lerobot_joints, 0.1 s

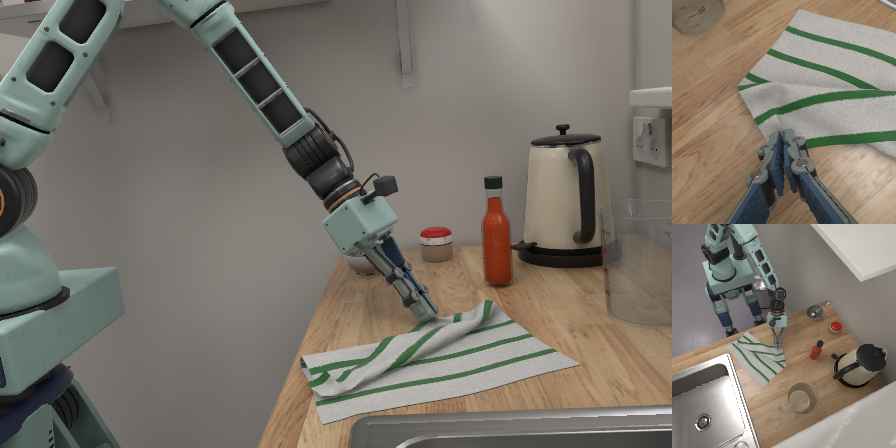R joints -22 33 3 115 -77 28 -62, 572 121 934, 52 -23 -82, -41 -91 0, 2. Torso joints 389. Camera 571 -672 1225, -14 97 -20, 99 12 -11
{"j1.pos": -22.3, "j2.pos": 33.3, "j3.pos": 3.3, "j4.pos": 115.3, "j5.pos": -76.9, "j6.pos": 27.6, "j7.pos": -61.9, "grip.pos": 2, "t1.pos": 388.6}

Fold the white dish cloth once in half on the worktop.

{"j1.pos": -15.9, "j2.pos": 31.0, "j3.pos": 7.8, "j4.pos": 113.2, "j5.pos": -65.9, "j6.pos": 27.3, "j7.pos": -73.3, "grip.pos": 3, "t1.pos": 388.7}
